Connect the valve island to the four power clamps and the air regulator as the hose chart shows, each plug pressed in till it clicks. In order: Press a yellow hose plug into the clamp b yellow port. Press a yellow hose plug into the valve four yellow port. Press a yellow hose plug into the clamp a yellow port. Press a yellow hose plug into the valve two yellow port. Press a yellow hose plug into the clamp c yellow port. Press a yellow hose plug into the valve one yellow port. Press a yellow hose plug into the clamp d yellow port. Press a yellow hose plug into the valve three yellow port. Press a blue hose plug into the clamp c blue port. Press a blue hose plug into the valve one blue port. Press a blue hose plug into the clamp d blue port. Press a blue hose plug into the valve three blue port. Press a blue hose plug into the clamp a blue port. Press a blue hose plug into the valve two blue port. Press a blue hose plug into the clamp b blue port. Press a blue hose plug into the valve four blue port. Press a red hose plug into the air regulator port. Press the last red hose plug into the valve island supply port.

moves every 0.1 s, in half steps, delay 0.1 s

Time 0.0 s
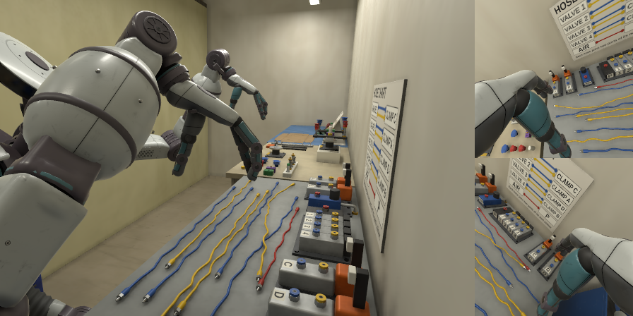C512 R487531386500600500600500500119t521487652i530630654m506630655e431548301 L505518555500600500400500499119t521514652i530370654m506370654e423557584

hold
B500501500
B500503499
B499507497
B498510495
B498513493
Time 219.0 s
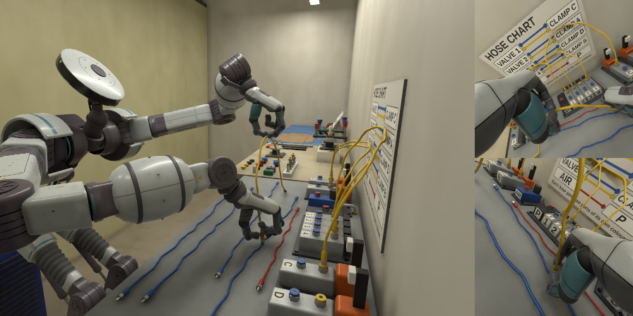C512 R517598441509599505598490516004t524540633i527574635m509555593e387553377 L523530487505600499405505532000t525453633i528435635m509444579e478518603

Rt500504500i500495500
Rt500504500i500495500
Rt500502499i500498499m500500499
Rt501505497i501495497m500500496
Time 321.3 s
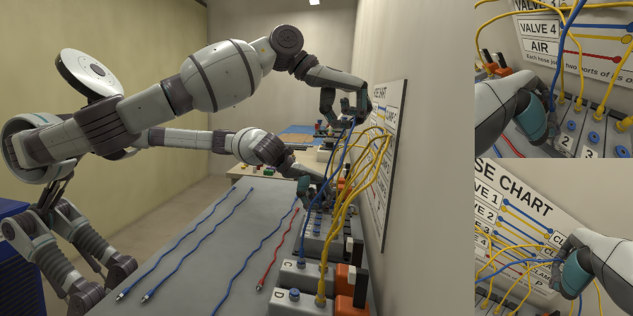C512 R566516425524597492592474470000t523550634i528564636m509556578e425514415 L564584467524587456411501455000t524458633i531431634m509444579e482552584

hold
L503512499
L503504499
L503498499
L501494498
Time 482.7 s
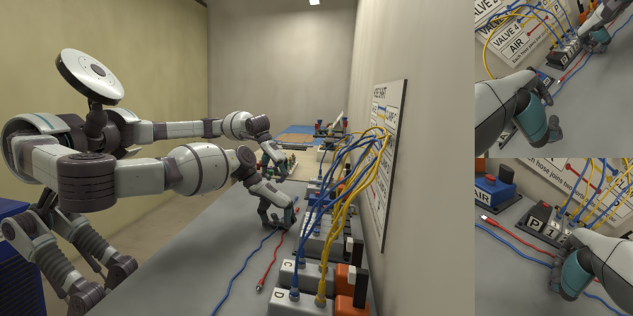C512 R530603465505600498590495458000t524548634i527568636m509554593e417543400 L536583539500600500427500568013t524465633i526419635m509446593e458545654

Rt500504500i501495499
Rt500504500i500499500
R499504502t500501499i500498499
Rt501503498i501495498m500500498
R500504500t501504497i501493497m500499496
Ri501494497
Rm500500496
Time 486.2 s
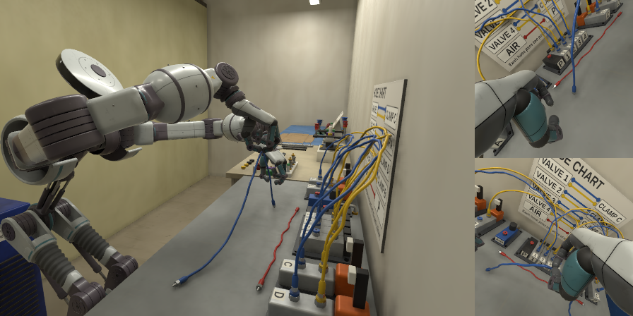C512 R516541470505600498595494469000t524548634i528567636m509556579e410514398 L534584533500600500427500568013t524465633i526419635m509446593e461545651

hold
hold
hold
hold
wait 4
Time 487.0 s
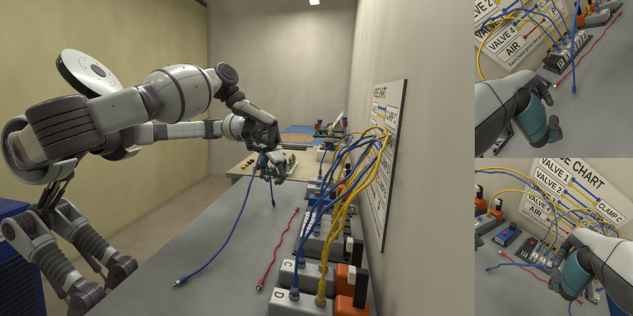C512 R516541470505600498595494469000t524548634i528567636m509556579e410514398 L534584533500600500427500568013t524465633i526419635m509446593e461545651

hold
hold
hold
hold
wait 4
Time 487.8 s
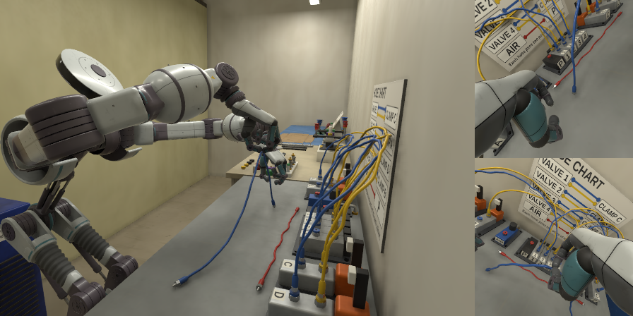C512 R516541470505600498595494469000t524548634i528567636m509556579e410514398 L534584533500600500427500568013t524465633i526419635m509446593e461545651

hold
hold
hold
hold
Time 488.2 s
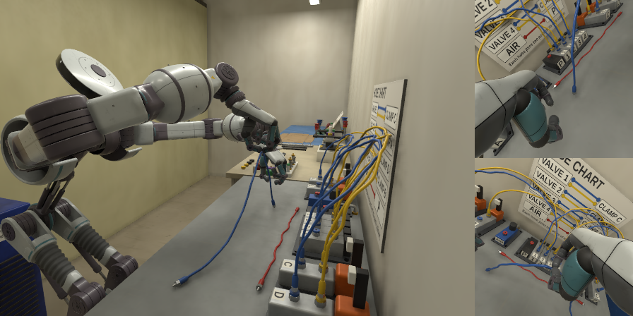C512 R516541470505600498595494469000t524548634i528567636m509556579e410514398 L534584533500600500427500568013t524465633i526419635m509446593e461545651

hold
hold
hold
hold
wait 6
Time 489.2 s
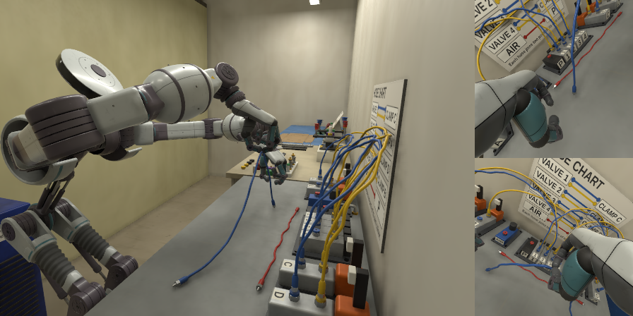C512 R516541470505600498595494469000t524548634i528567636m509556579e410514398 L534584533500600500427500568013t524465633i526419635m509446593e461545651

hold
hold
hold
hold
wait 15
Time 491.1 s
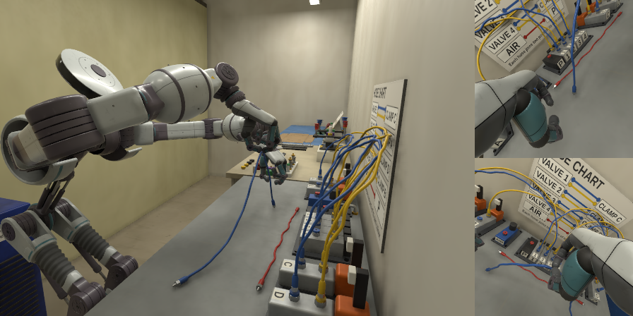C512 R516541470505600498595494469000t524548634i528567636m509556579e410514398 L534584533500600500427500568013t524465633i526419635m509446593e461545651

hold
hold
hold
hold
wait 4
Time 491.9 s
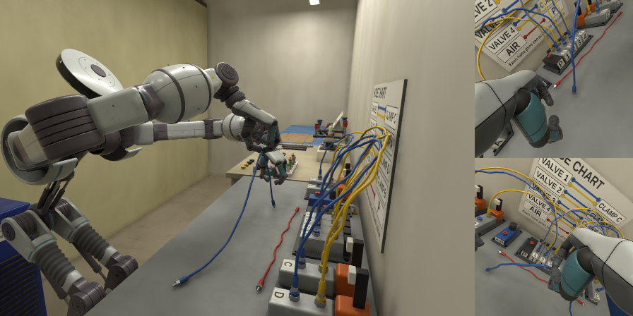C512 R516541470505600498595494469000t524548634i528567636m509556579e410514398 L534584533500600500427500568013t524465633i526419635m509446593e461545651

hold
hold
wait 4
L503510478498496499500
L506522456494490498500
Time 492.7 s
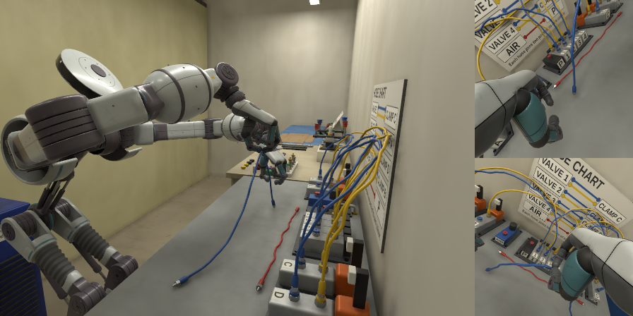C512 R516541470505600498595494469000t524548634i528567636m509556579e410514398 L534584532500600499426501568013t524465633i526419635m509446593e462546650

L509534436494484498500
L508540425492482497500e529514453
L501542429492486497500
R500500500 L494538441495490496500
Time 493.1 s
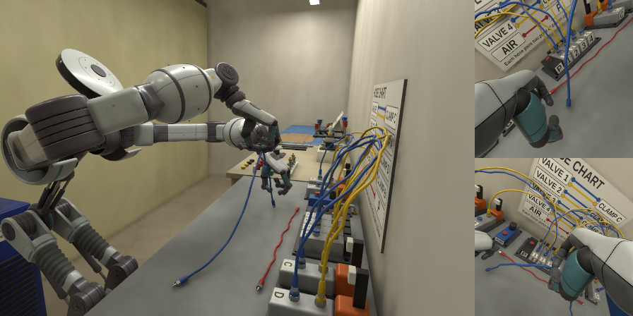C512 R516541470505600498595494469000t524548634i528567636m509556579e410514398 L536592517501600495419504559013t524465633i526419635m509446593e467549641

L488532460
L487524475
L493512489
hold
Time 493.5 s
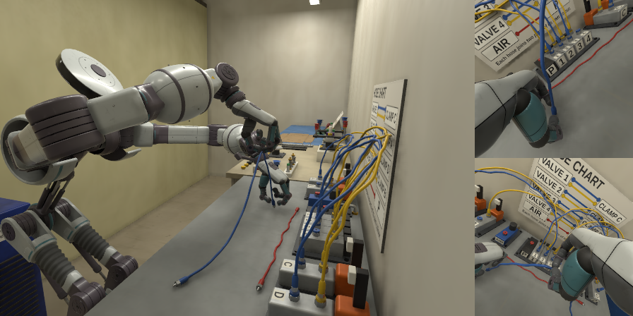C512 R516541470505600498595494469000t524548634i528567636m509556579e410514398 L534597510503600494418506557013t524465633i526419635m509446593e469552637

hold
hold
hold
hold
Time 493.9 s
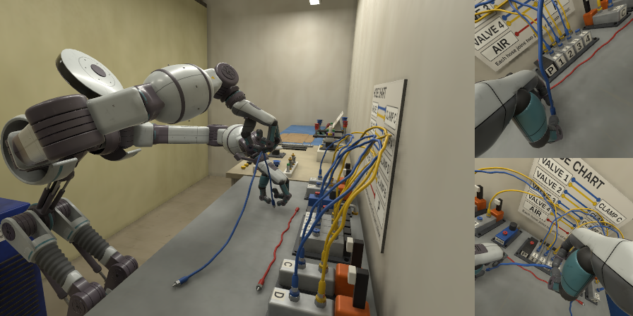C512 R516541470505600498595494469000t524548634i528567636m509556579e410514398 L534597510503600494418506557013t524465633i526419635m509446593e469552637

hold
hold
hold
hold
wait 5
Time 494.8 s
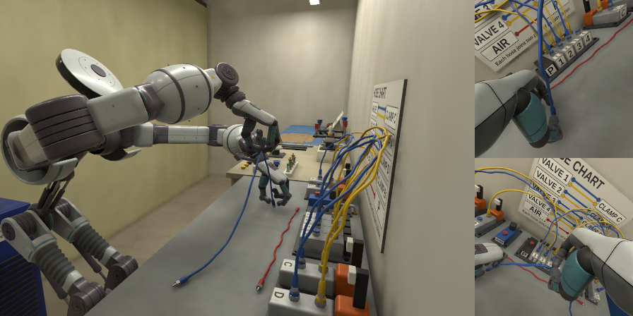C512 R516541470505600498595494469000t524548634i528567636m509556579e410514398 L534597510503600494418506557013t524465633i526419635m509446593e469552637

hold
L498498499t500497500i500504500
L497498497t500495500
Li501505500
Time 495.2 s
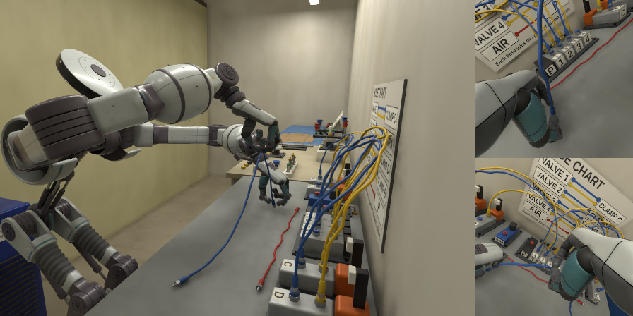C512 R516541470505600498595494469000t524548634i528567636m509556579e410514398 L533597510503600494418506557010t524463633i526421635m509446593e469552637

Li501505500
Li501505500
Lt500499500i500505500
Lt500497500i500505500
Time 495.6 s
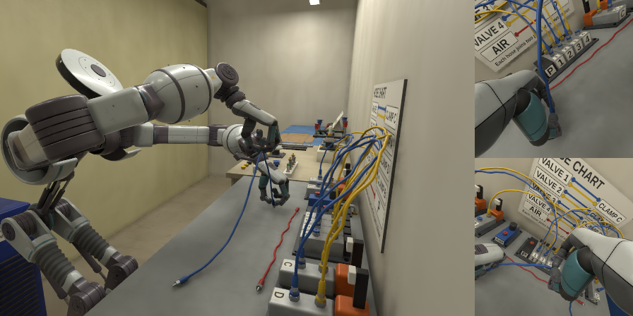C512 R516541470505600498595494469000t524548634i528567636m509556579e410514398 L533597510503600494418506557004t524460633i527427635m509446593e469552637

Lt500496500i500505500
Lt500499500i500500501
Lt500497498i500503498m500500498
Lt501493496i502507495m500501496
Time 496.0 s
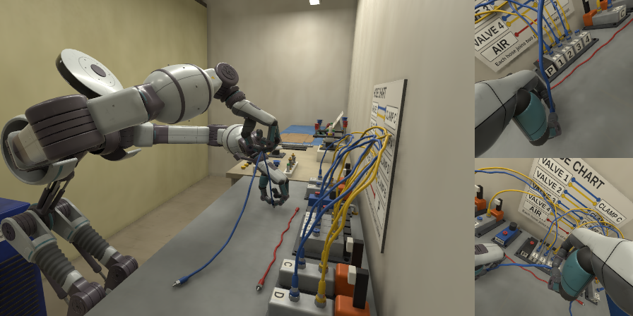C512 R516541470505600498595494469000t524548634i528567636m509556579e410514398 L533597510503600494418506557001t524459633i527429636m509446593e469552637

Lt501490495i502510494
Lm500500496
Lt501490496i501510495m500500496
Li502510495m500500496
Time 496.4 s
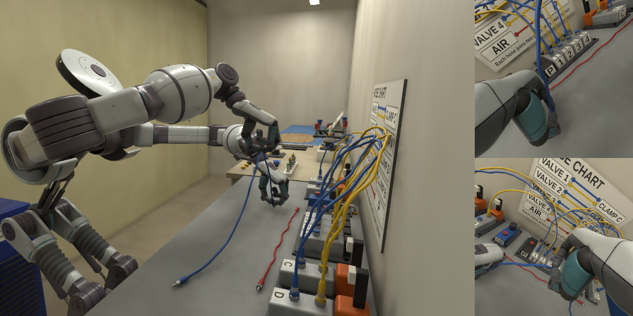C512 R516541470505600498595494469000t524548634i528567636m509556579e410514398 L533597510503600494418506557000t524458632i527430635m509446588e469552637

Lm500500496
Lm500500496
L502498501
R504496508 L503484503499498502500m500500496
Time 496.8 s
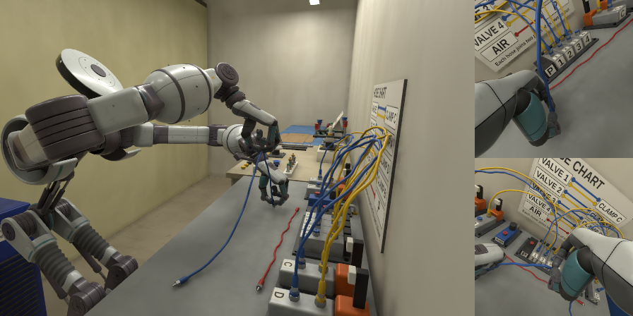C512 R516541470505600498595494469000t524548634i528567636m509556579e410514398 L533597510503600494418506557000t524458632i528430635m509446583e469552637

R509494516 L506468506497494501500
R514490522500502500500 L511450512496490501500e497476508
R516488527 L516440516493488502500t502490496m500498498e497472508
R521486532498502499500 L523428525491482501500e494474513
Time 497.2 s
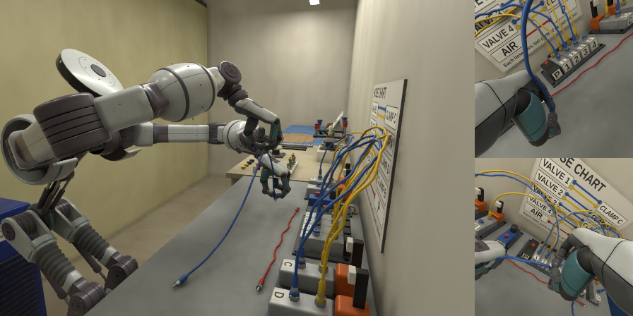C512 R519539474505600498595494468000t524548634i528567636m509556579e414512402 L536587512502599490414507551000t524458633i528430635m509446580e469548638

R525484538499502497500 L531428534491476503500e493478515
R528480543501504498500 L541448541488472504500e492486516
R530480548e532482549 L546476545485470506500e489498520
R536478550499502497500e533476553 L549488548484468505500e486504523
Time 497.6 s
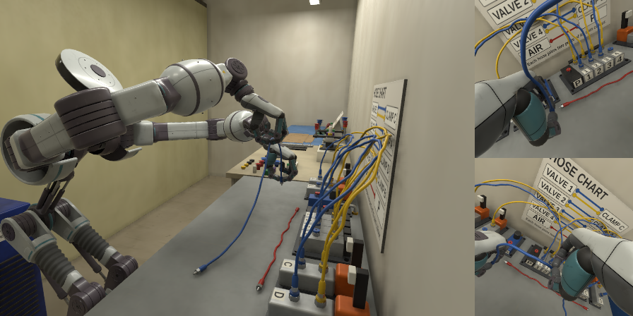C512 R526534484506600498594494466000t524548634i528567636m509556579e420509411 L545576522502598480405508529000t524458633i528430635m509444579e467545641

R535476552499504497500e533478558 L549492550484468503500e487506521
R535476554499504497500e533482560 L547496549484468503500e487506521
R535476554499504497500e530480561 L547496549486468504500
R532478549 L549496550486468504500
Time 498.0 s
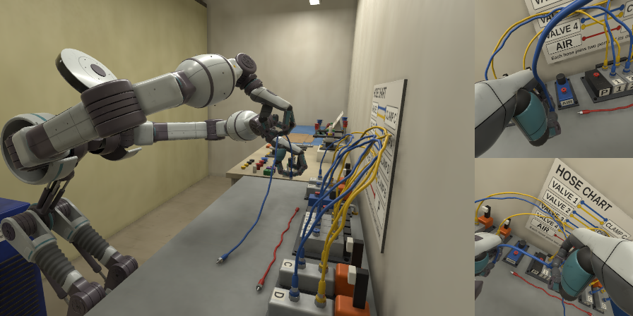C512 R534529496507600497593493463000t524548634i528567636m509556579e428504424 L556574532505595469400506504000t524458633i528430635m509444579e464546646

R530480544499502497500 L547496549486468504500
R525482538499502497500 L544496546486468504500
R522484535499502497500 L543494542487472502500
R520486530 L537496536489476501500
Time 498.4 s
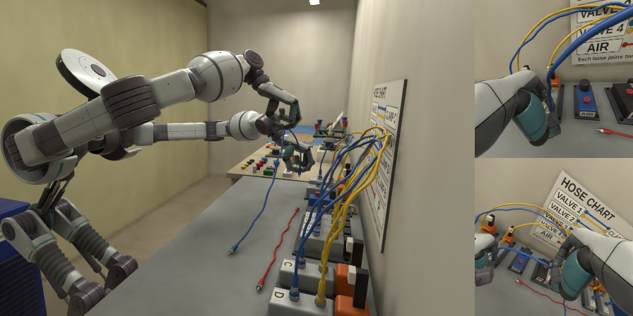C512 R539525504507600496592492462000t524548634i528567636m509556579e432502435 L566573542510591460402503482000t524458633i528430635m509444579e463548648

R515490524501502498500 L530498531491480501500e496496507
R511492516 L520500522493484502500
R509494511 L514498515496488501500
R504496506 L506498506
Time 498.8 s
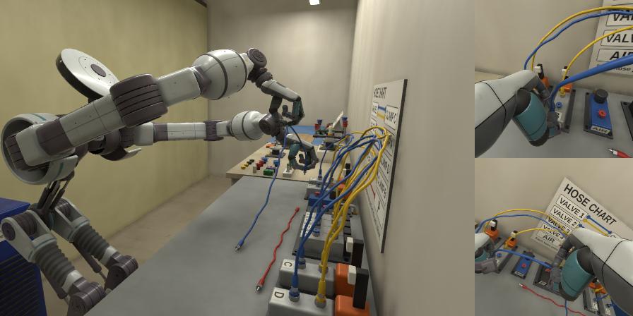C512 R542524507508600496592492461000t524548634i528567636m509556579e434501440 L570573546513589457404500472000t524458633i528430635m509444579e463548648

hold
L500500500
hold
hold
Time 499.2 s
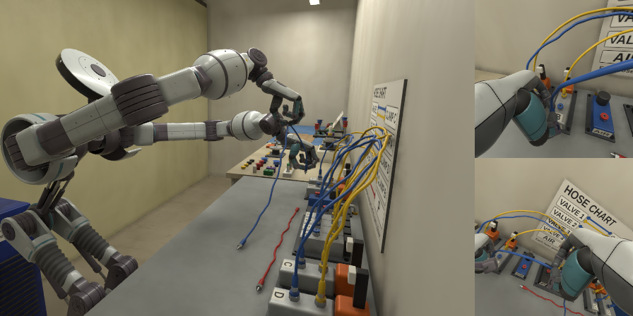C512 R542524508508600496592491461000t524548634i528567636m509556579e434501441 L570573546513589457404501471000t524458633i528430635m509444579e463548648

hold
hold
hold
hold
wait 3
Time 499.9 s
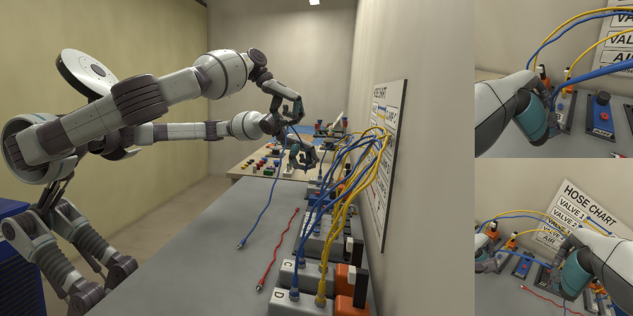C512 R542524508508600496592491461000t524548634i528567636m509556579e434501441 L570573546513589457404501471000t524458633i528430635m509444579e463548648

hold
hold
hold
hold
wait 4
